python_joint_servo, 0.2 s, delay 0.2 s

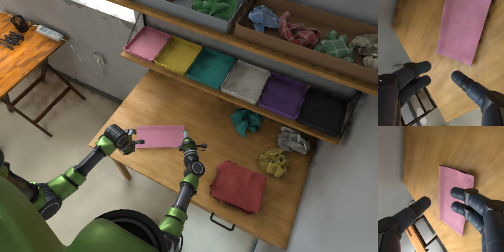R joints -7 1 74 107 -32 68, 604 -47 928, 57 45 -69, -54 -42 -72, 28, tips 0 -23 146, 12 22 146, -12 22 146. L joints -11 -9 103 3 -88 42, 485 189 928, 62 28 -73, -60 -44 -67, 29, tips 0 24 146, 12 -22 147, -12 -22 147. Torso joints 787. Base. Camera 113 -310 2017, 45 22 -86, 46 -89 1
right.servo_j([-0.126, 0.018, 1.289, 1.873, -0.566, 1.179])
right.gripper.move(0.028)
right.move_thumb(0.000, -0.023, 0.146)
right.move_index(0.012, 0.022, 0.146)
right.move_middle(-0.012, 0.022, 0.146)
left.servo_j([-0.193, -0.165, 1.801, 0.051, -1.538, 0.732])
left.gripper.move(0.029)
left.move_thumb(0.000, 0.024, 0.146)
left.move_index(0.012, -0.022, 0.147)
left.move_middle(-0.012, -0.022, 0.147)
torso.move(0.787)
base.move(0.000, 0.000, 0.000)

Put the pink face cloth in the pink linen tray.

right.servo_j([-0.124, 0.014, 1.295, 1.869, -0.567, 1.183])
right.move_index(0.012, 0.022, 0.147)
right.move_middle(-0.012, 0.022, 0.147)
left.servo_j([-0.195, -0.167, 1.805, 0.050, -1.540, 0.734])
left.move_index(0.012, -0.023, 0.147)
base.move(0.074, 0.031, 0.000)
